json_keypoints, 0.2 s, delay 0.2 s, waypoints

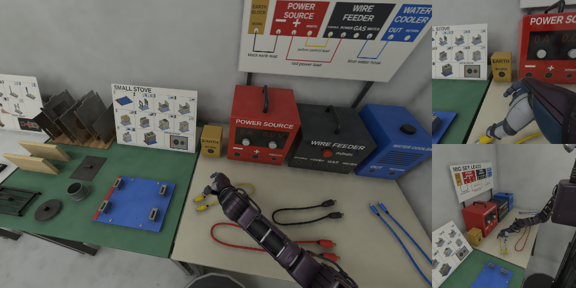R 450 74 105, 16 65 -74, 97 -26 -2, 43, tips 13 1 105, 13 76 106, 6 36 63, -9 34 56, -18 32 50. Base. Head 7 48. Camera 128 8 701, 66 8 -75, 12 -99 0
{"arm": {"points": [431.0, -4.2, 194.2, 420.0, 82.0, 105.7, 480.5, 65.6, 104.5], "thumb": [12.9, 0.8, 104.5], "index": [12.8, 75.8, 105.5], "middle": [5.5, 36.4, 62.7], "ring": [-8.5, 33.7, 55.8], "little": [-18.3, 32.5, 50.0]}, "base": [0.0, 0.0, 0.000], "head": [0.118, 0.844]}

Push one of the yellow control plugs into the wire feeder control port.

{"arm": {"points": [468.1, 0.8, 196.4, 433.0, 71.1, 103.6, 471.9, 73.1, 98.7], "thumb": [12.7, 18.8, 104.6], "index": [12.8, 62.7, 105.8], "middle": [5.5, 36.4, 62.6], "ring": [-8.6, 33.7, 56.2], "little": [-18.1, 32.5, 49.8]}, "base": [-0.1, 0.6, 0.000]}
